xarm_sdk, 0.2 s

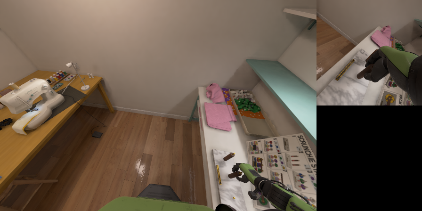R 281 -437 875, 1 0 -100, 100 0 1, 18, tips 15 28 124, 24 61 126, 6 62 125, -10 42 61. Base. Head 5 48. Camera 128 6 1594, 67 6 -74, 9 -100 0
arm.set_servo_cartesian([281.3, -436.5, 875.3, 179.2, 0.0, 90.3])
arm.set_gripper_position(159)
arm.move_thumb(14.7, 28.4, 124.3)
arm.move_index(24.5, 61.0, 125.8)
arm.move_middle(5.9, 61.8, 124.8)
arm.move_ring(-10.0, 41.7, 60.7)
base.move(0.0, 0.0, 0.0)
head.move(4.9, 48.0)

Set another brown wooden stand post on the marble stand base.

arm.set_servo_cartesian([281.3, -436.8, 871.6, 179.2, 0.0, 90.3])
arm.set_gripper_position(25)
arm.move_thumb(15.7, 35.2, 123.3)
arm.move_index(23.5, 56.9, 124.8)
arm.move_middle(5.9, 60.6, 124.3)
arm.move_ring(-10.0, 41.7, 59.2)
base.move(-0.1, 0.0, 0.0)
head.move(5.0, 48.1)
